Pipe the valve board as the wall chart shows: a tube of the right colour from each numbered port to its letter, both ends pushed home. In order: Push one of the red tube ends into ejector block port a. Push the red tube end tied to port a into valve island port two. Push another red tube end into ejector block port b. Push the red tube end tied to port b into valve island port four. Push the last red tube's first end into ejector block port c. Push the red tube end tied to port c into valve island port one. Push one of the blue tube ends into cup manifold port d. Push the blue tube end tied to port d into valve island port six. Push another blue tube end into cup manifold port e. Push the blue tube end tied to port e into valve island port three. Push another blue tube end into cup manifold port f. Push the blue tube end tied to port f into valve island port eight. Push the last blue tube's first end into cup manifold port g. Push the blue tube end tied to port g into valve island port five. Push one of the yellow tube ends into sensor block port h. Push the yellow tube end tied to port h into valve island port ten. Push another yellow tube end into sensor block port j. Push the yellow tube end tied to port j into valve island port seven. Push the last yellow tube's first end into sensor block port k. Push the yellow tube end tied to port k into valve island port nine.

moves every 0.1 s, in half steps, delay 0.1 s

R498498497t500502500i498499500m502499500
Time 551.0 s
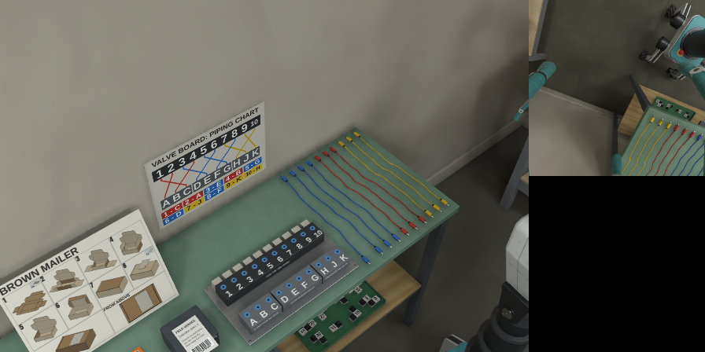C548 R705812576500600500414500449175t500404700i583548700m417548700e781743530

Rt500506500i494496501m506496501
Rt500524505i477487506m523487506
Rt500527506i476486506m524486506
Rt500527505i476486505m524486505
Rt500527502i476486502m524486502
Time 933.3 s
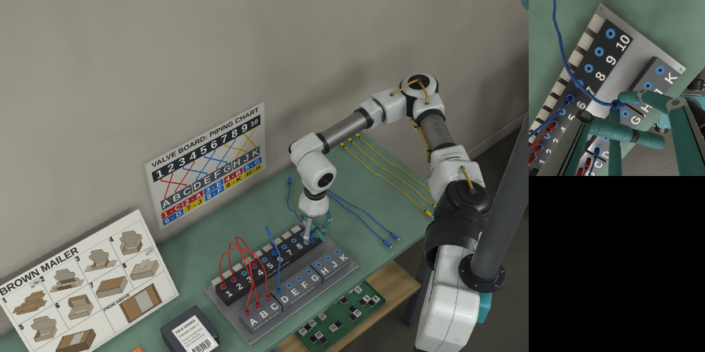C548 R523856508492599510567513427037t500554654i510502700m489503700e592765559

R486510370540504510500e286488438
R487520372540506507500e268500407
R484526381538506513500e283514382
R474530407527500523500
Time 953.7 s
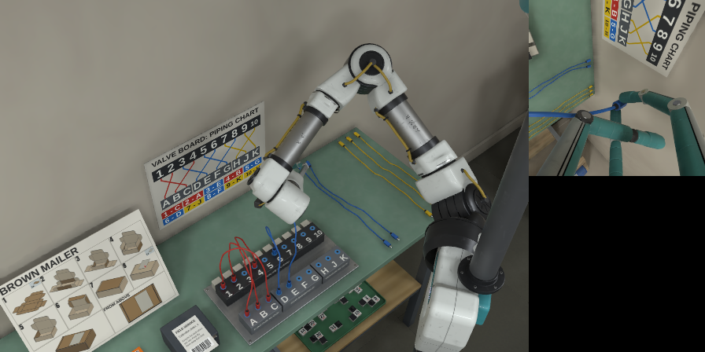C548 R505798523496553585498415553038t500554654i511504700m489505700e553716524

R434480426494444499500
R439492437493444497500
R440504449491442497500
R442514457487442494500
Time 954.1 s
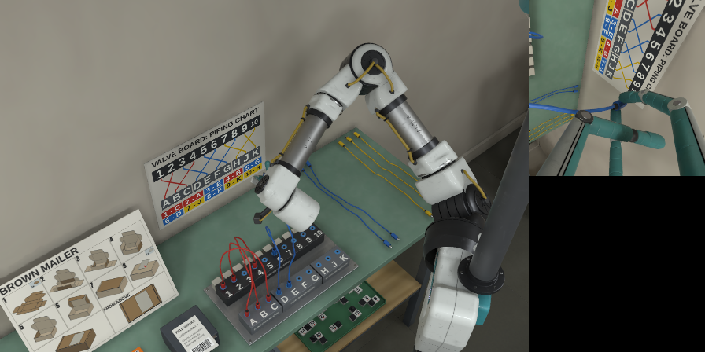C548 R492795511471556578480417553038t500554654i511504700m489505700e553714523

R441524465483444492500
R441536472480446487500
R437550482472454480500
R437564492468464473500
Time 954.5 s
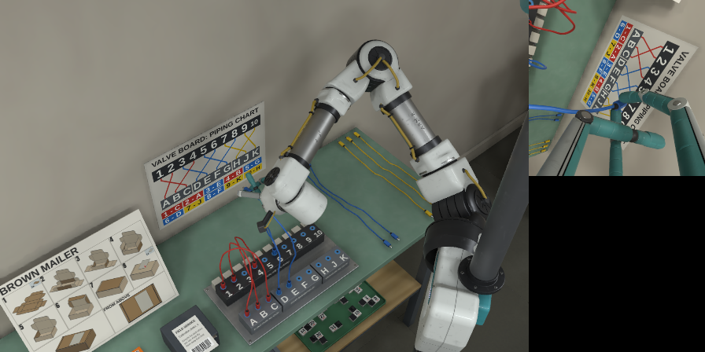C548 R482800505454564562461423551038t500554654i510504700m489505700e558716529

R442574503463478467500
R451580509460490462500e495566537
R460578512457498461500e487566528
R468574514456504459500
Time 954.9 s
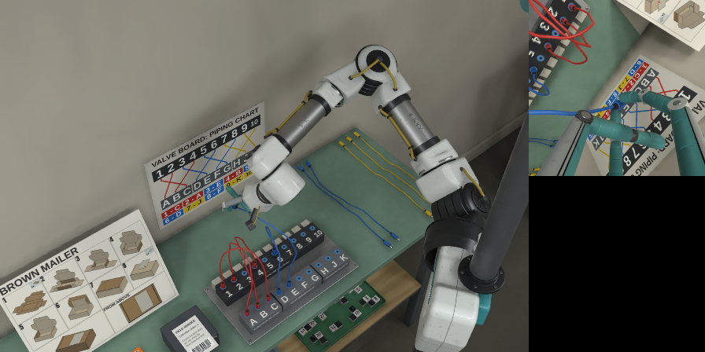C548 R472813503459582540440443557038t500554654i510504700m489505700e559727537

R475572517457508461500
R479570516457510461500
R484570515457512461500
R487570513456512462500
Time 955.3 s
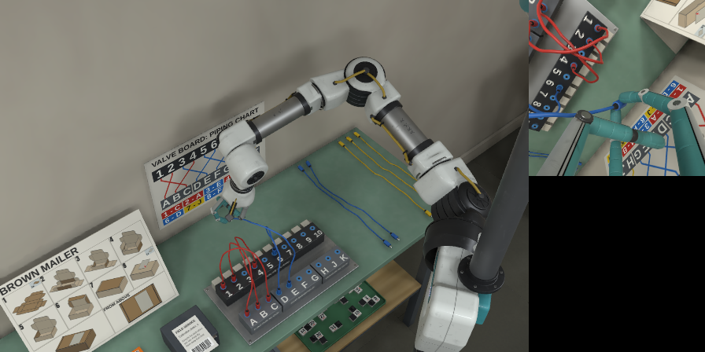C548 R469827505482597518433474570038t500554654i510504700m489505700e554738539

R491572511456512462500
R494576509459512463500
R497578502462512461500
R502580496465512458500
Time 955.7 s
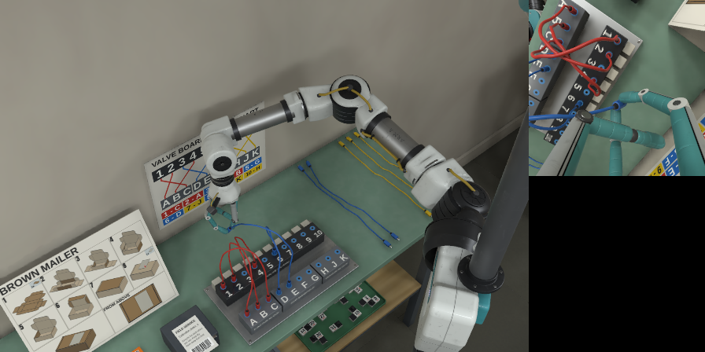C548 R468841506509599490437513577038t500554654i510504700m489505700e545756537

R508582487470512458500
R514584481475510459500
R518578473483508468500
R524570467490504478500
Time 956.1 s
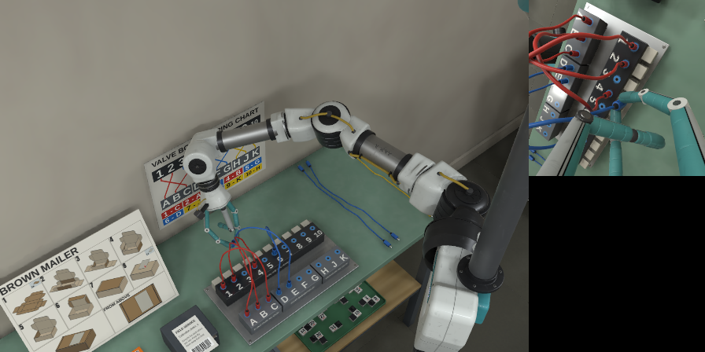C548 R471855503531591472449541576038t500554654i510504699m489505700e535771529

R526558466
R525550469e501524497
R520538472
R516528477
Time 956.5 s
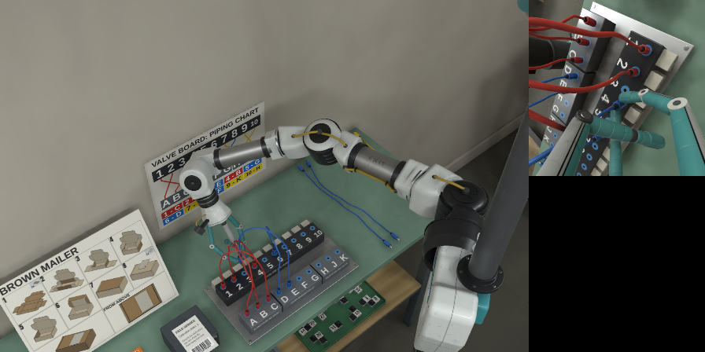C548 R475865498537587469453547575038t500554654i510504699m489505700e534776527

hold
R506506494
hold
hold
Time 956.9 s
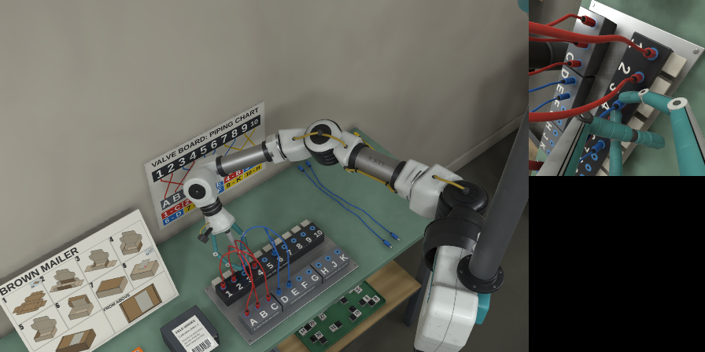C548 R476868496537587469453547575038t500554654i510504699m489505700e535777528

hold
R503500491507500500500
R504504488513500501500
R504508488513500501500
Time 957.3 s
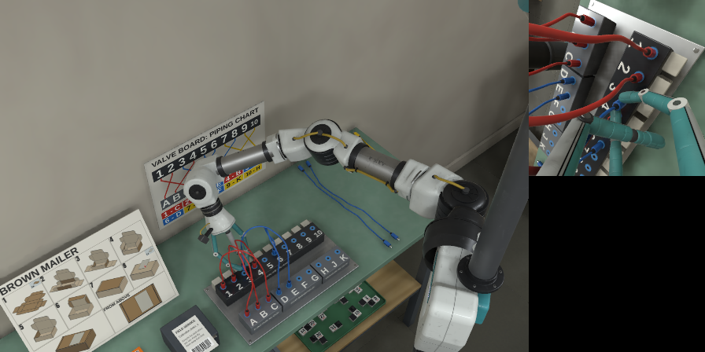C548 R477869495537588471453545576038t500554654i510504699m489505700e534776528

R503510493
R502510496
R503508498
R502506496
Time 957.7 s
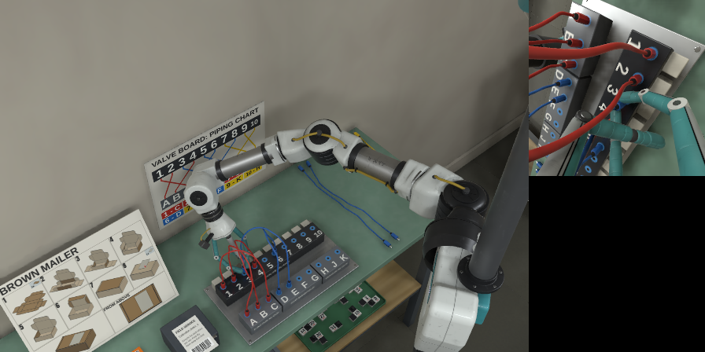C548 R477871495537589474453542578038t500554654i510504699m489505700e534776527

R502504496
hold
hold
hold
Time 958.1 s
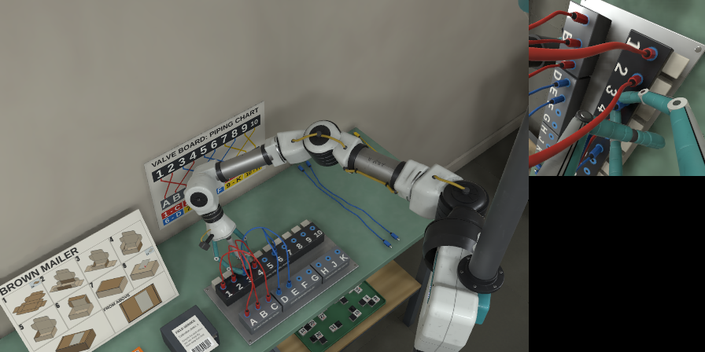C548 R477872495537589474453542578038t500554654i510504699m488505700e534777527

R502502499m507499498
Ri492498497m506499498
R501502497
Rm505499499
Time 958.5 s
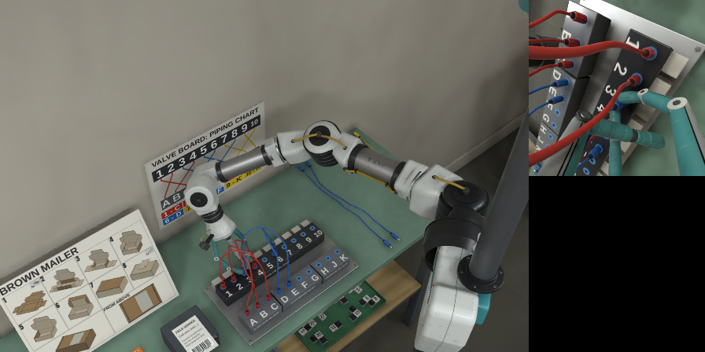C548 R477872495537589474453542578038t500554654i510503699m488504700e534777527

hold
Ri494498498
hold
hold
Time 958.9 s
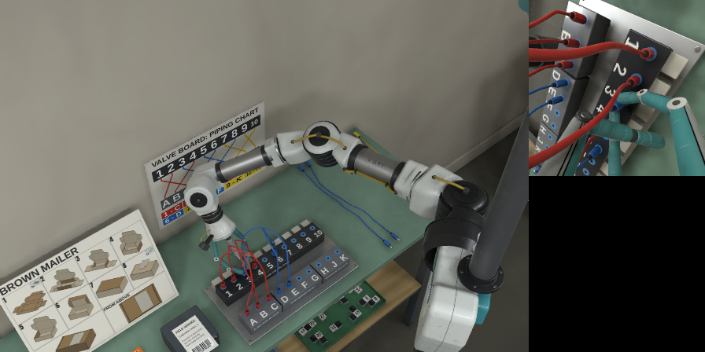C548 R477873495537589474453542578038t500554654i509502698m487504700e534777527

Ri493502502m513499499
Ri489503501m515502499
Ri488505501m517504498
Ri484506499m521503495
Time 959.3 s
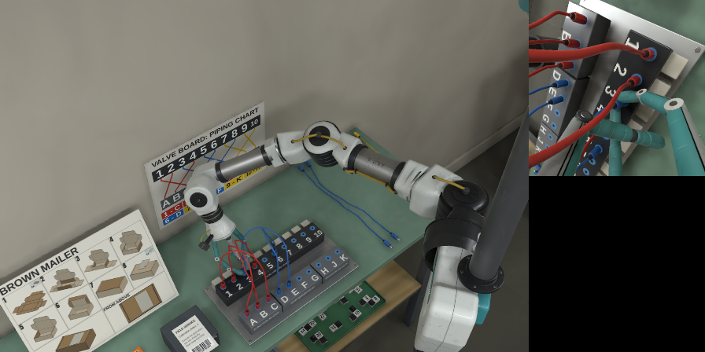C548 R477872495537589474453542578038t500554654i510503702m489505702e534777527

Ri481505496m523501493
Ri479503493
hold
hold
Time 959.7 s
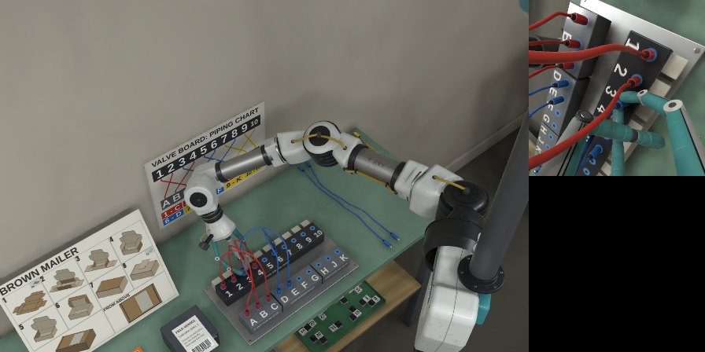C548 R477872495537589474453542578038t500554654i510505702m490508702e534777527

hold
Ri507504500m496502500
Ri510506500m495503500
Ri510506500m493504500
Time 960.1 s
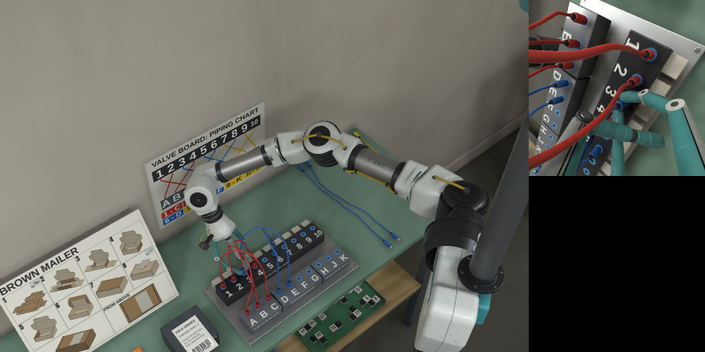C548 R477872495537589474453542578041t500554654i513507702m489508702e534777527

Ri505503500m496502500
Ri498499499m499499499
Ri496498498m501498498
Ri496498498
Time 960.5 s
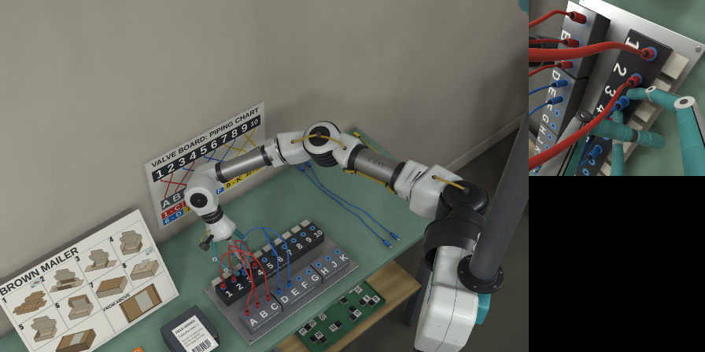C548 R477873495537589474453542578049t500554654i519510701m485510701e534777527

R502498499m500499499
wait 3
R503488498497500509500
R506480498493500519500
R506472498490500525500
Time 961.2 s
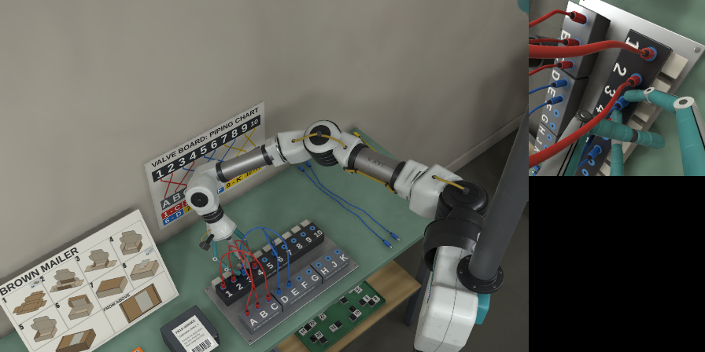C548 R477872495533590473451541577046t500554654i516509700m485509700e536776530

R507472500489500524500
R503480498492500517500
hold
hold
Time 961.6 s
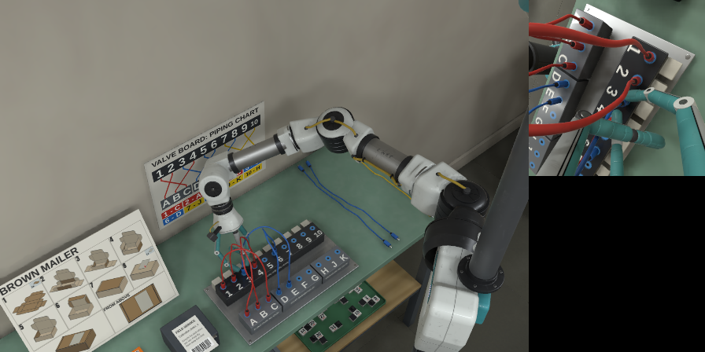C548 R477869495523592469447539575046t500554654i516509700m485509700e543774536

hold
hold
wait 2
Ri492495499m507496499
hold
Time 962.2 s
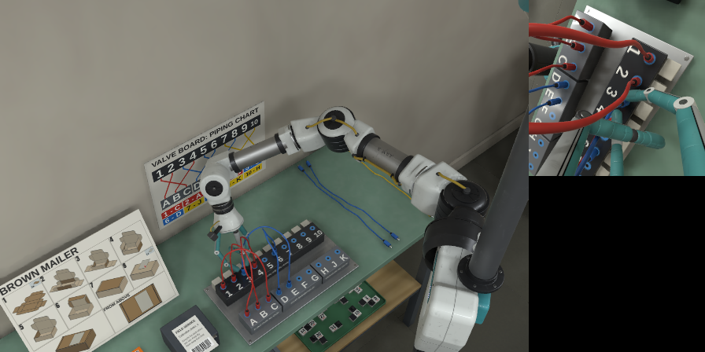C548 R476868495523592468447539575046t500554654i516509700m485509700e543774537

Ri493496500
hold
Rm503498500
Ri497500500m504498500
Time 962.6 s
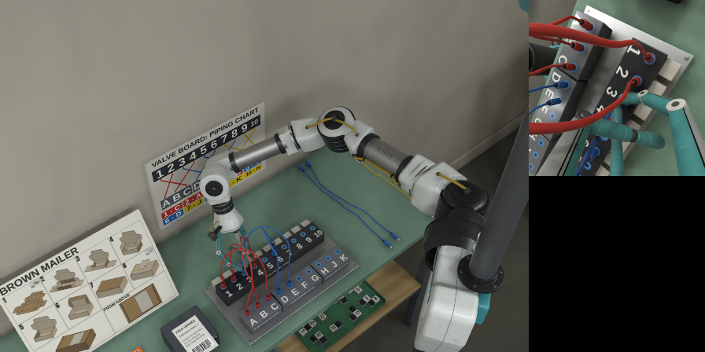C548 R476868495523592468447539575036t500554654i509504700m491505699e543774537

Ri496500499m506497500
Rm507497499
Ri494500498m509497498
Rm510498496
hold
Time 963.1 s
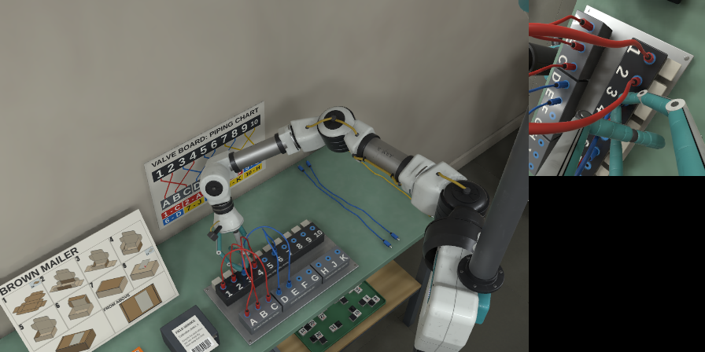C548 R477868495523592468447539575035t500554654i509504700m491504701e543774537

hold
R503502498
R505506497
R506508498
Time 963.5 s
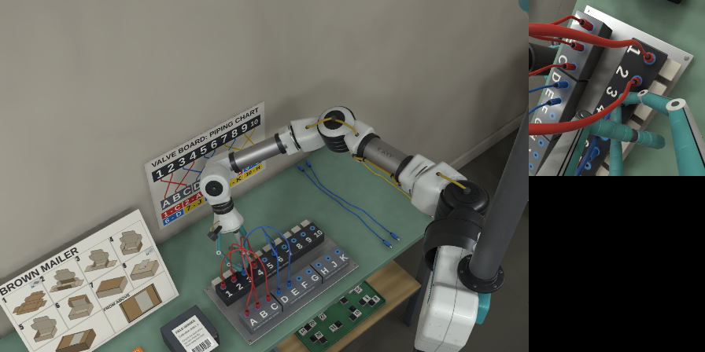C548 R477869495523592468447539575035t500554654i509504700m492503700e544774537

R506510498i497501499m501503499
R504510499i495502499m501505499
R504510499i493503498m501507499
R503510501500500500500i492504499m502509500
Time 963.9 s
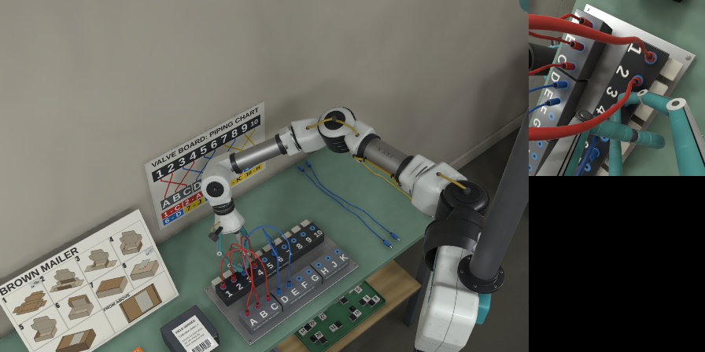C548 R477870495522592468447539575035t500554654i509503699m491503698e544774537

R503510501i492504500m504510502
R503512501i493504501m507509502
R504514499
R504518499
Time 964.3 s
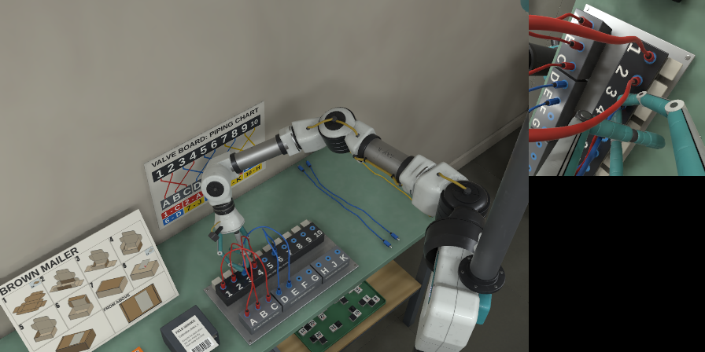C548 R477870495522592468447539575036t500554654i506504700m489505700e544775537

Ri502501499m505498499
R503516501i502500498m507496498
R502512499i502502498m509496497
Ri500505499m509500498
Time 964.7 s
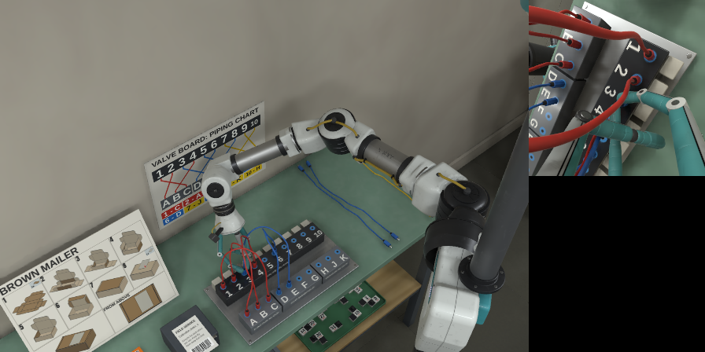C548 R477871496523592468447539575034t500554654i510501698m493500698e544776537

Ri497509501m508505499
Ri495512503m508510501
hold
R501502497500500500500i497502502m500505501
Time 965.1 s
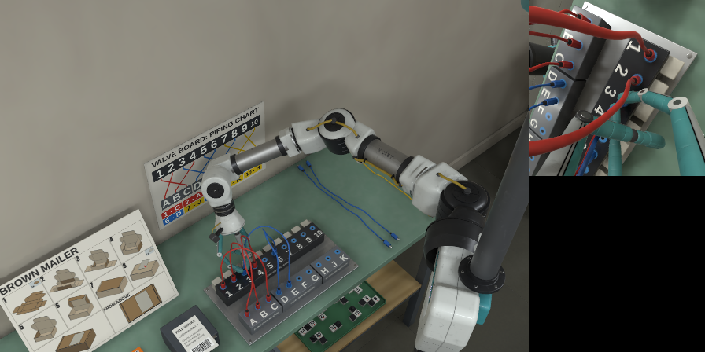C548 R477871495523592468447539575034t500554654i509503699m492501699e544776537

R502500499i496502501m500506500
R503496498i494503501m501508500
Rm503510500
Ri494505500m505510500
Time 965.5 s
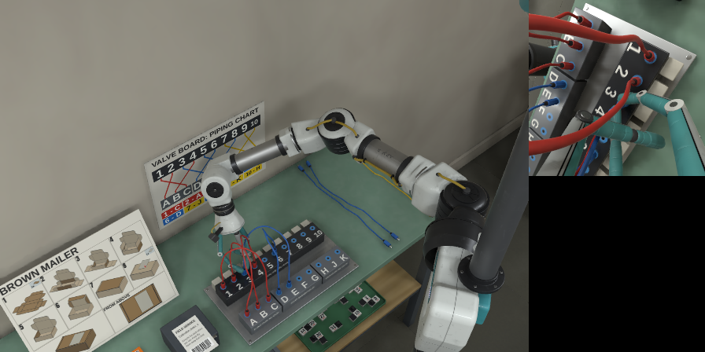C548 R477870495523592468447539575036t500554654i508505701m490507700e544775537

Ri494504498m507506500
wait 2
Ri512507500m490506499
Ri513508500m489506498
Ri514507500
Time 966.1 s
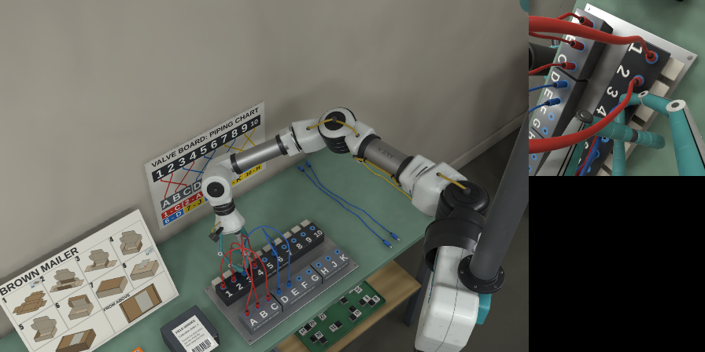C548 R477870495523592468447539575039t500554654i509507700m491510700e544775537

Ri505502500m495500500
Ri498498499m500497501
Ri496496499m502496501
Ri496497499
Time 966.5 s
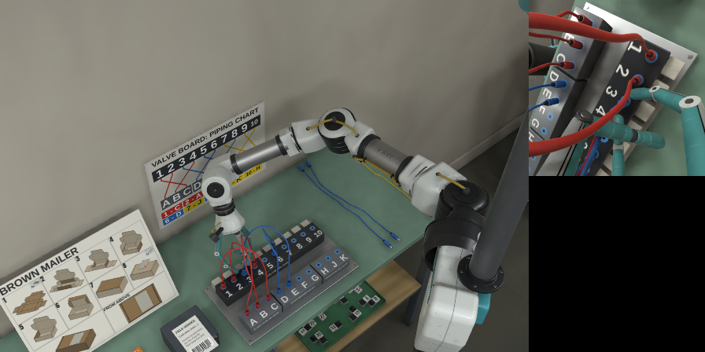C548 R477871495523592468447539575054t500554654i520513700m481513699e544775537

Ri498498500m502498500
hold
hold
R492478510504500502500
R482458524506500506500
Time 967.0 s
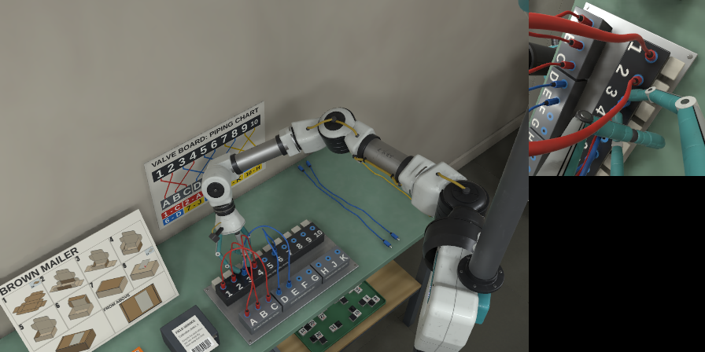C548 R477871495523592468447539575049t500554654i517510700m483510699e544775537

R473434539514502510500e503452505
R472424545518506512500
R477424549517514511500
R484434549509520506500
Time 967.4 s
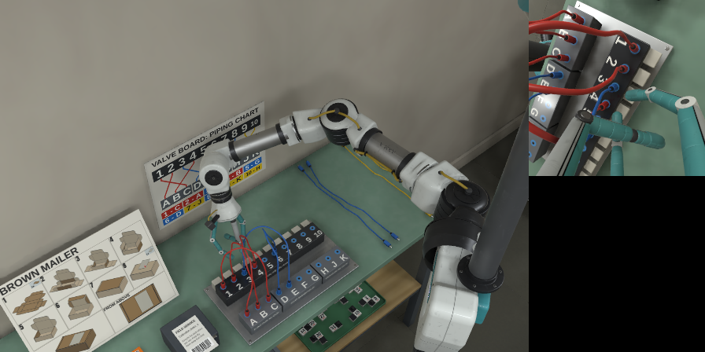C548 R472861502517595474446531579049t500554654i517510700m483510699e545769538

R492450546503524501500
R494464538498522497500
R497478521498514497500
hold
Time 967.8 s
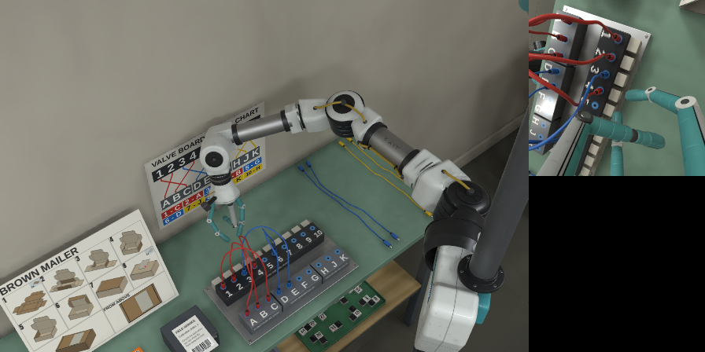C548 R470853510513596474457529585049t500554654i517510700m483510699e548764540

R502494499500502500500
hold
hold
hold
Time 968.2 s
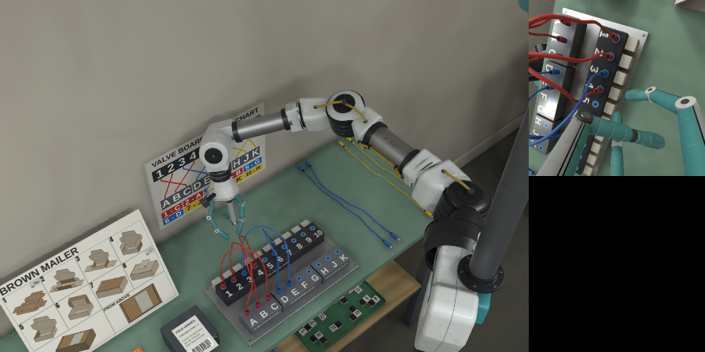C548 R470852511513596474458529586049t500554654i517510700m483510699e548764541

B495492500
B488479500
R506496501 B480465499
B476457499
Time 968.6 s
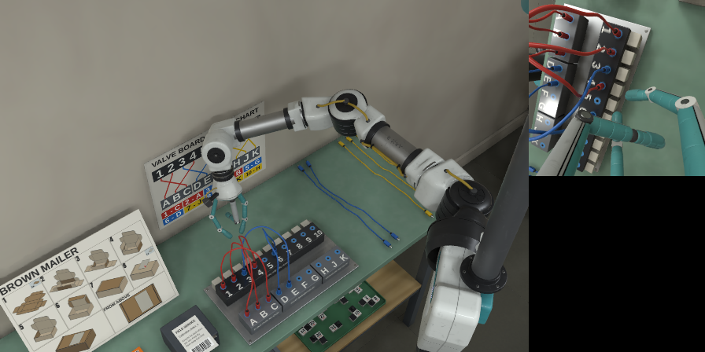C548 R474852513513596474458529586049t500554654i517510700m483510699e551764543

B475455499
B479463499
B486477499
hold
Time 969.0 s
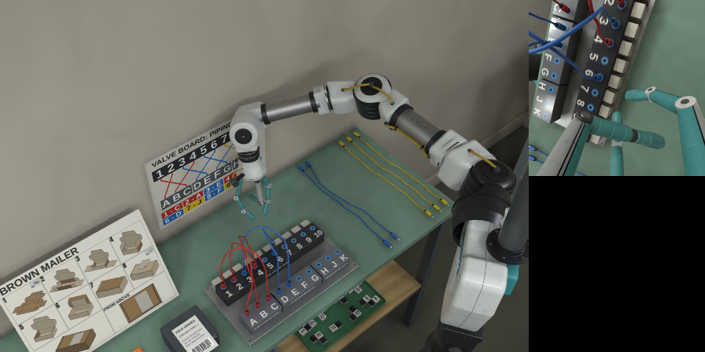C548 R491852530512595473459530586049t500554654i517510700m483510699e567764557

hold
hold
hold
hold
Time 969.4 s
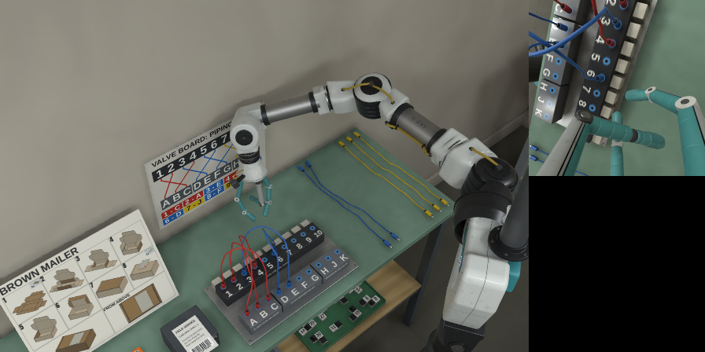C548 R489852527513596474459529586049t500554654i517510700m483510699e567763557

hold
hold
hold
hold
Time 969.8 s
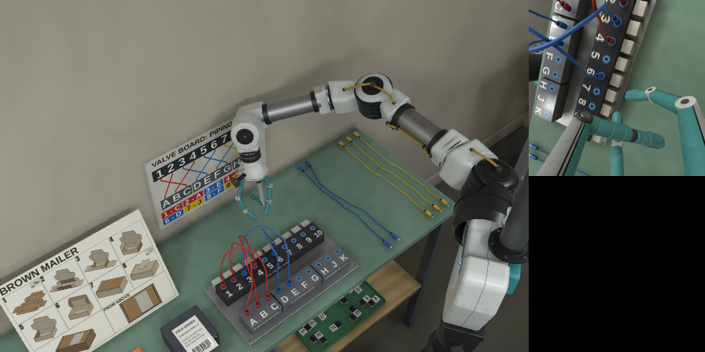C548 R490852529513596473459530586049t500554654i517510700m483510699e568764558

hold
R509500496502506496500
R518504498504512492500
R529508497508520487500
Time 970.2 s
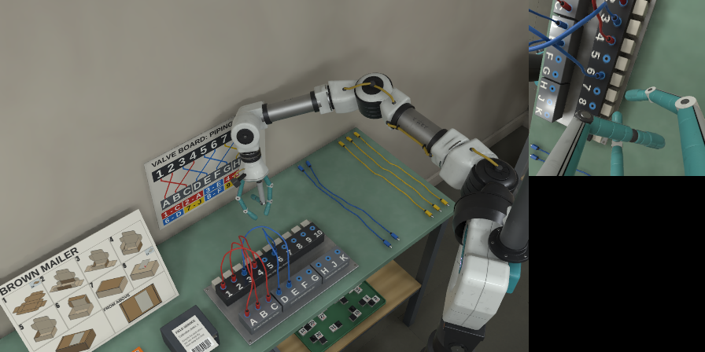C548 R491852528513596474460529587049t500554654i517510700m483510699e568764558

R536510496512524482500
R543512496514530478500
R548516497515534476500
R551518497516538473500
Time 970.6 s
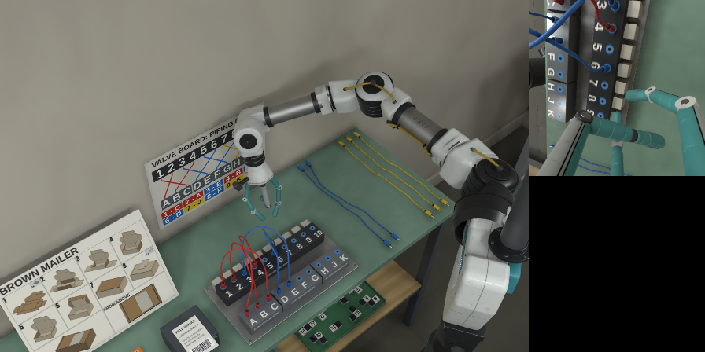C548 R497854528520595478477527593049t500554654i517510700m483510699e569763558

R552518499516538473500
R551518497516538473500
R553518496516538473500
R554518498516538473500
